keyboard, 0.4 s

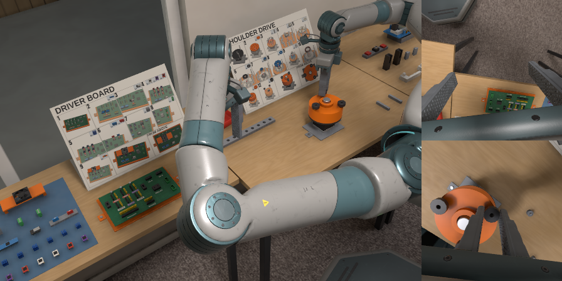R 339 911 1264, 0 100 1, 44 -1 90, 26. L -32 689 745, 0 100 0, -63 0 -78, 128. Base. Camera 1046, -5 66 75, 100 8 0

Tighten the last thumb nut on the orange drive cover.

R> e47 j1 x8
